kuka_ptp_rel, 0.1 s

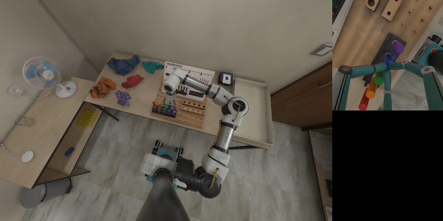R joints 108 13 -94 90 -78 89 75, 473 95 176, 0 0 -100, -100 -3 0, 7, tips 0 -9 199, 9 5 199, -9 5 199. Torso joints 280. Base. Camera 115 13 999, 34 11 -93, 29 -96 0

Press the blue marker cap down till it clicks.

GRIP(0.0)
